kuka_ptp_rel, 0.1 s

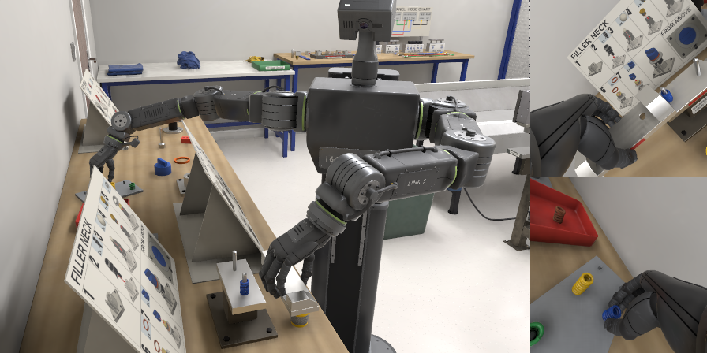R joints 98 131 -110 56 123 -49 -53, 24 -789 31, 0 0 -100, 81 -59 0, 13, tips 13 24 105, 20 50 106, 6 48 105, -8 34 55, -18 33 50. L joints 91 2 -85 51 97 -58 -15, 625 -105 171, 0 -1 -100, -47 88 0, 40, tips 13 -13 105, 17 -65 105, 3 -66 105, -11 -66 102, -23 -61 91. Torso joints 736. Base. Camera 1243 -27 618, -91 -17 -39, -19 98 1

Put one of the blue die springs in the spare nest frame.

R: PTP_REL {A1 -2.01, A2 0.42, A3 2.00, A4 1.25, A5 -0.09, A6 -0.63, A7 1.26}
R: GRIP(0.0)
R: SET_thumb({thumb_x 0.4, thumb_y 1.9, thumb_z -0.9})
R: SET_index({index_x -0.3, index_y -1.0, index_z -0.8})
R: SET_ring({ring_x 0.0, ring_y 0.0, ring_z -1.7})
R: SET_little({little_x 0.1, little_y -0.2, little_z -1.3})
L: GRIP(24.4)
